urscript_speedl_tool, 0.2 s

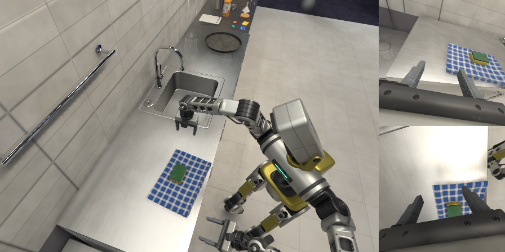R 15 924 711, 0 100 0, 95 0 -31, 84. L 100 951 226, -83 41 38, 41 -4 91, 70. Camera 1096, 3 78 63, 100 -3 0

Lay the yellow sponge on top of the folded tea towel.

halt
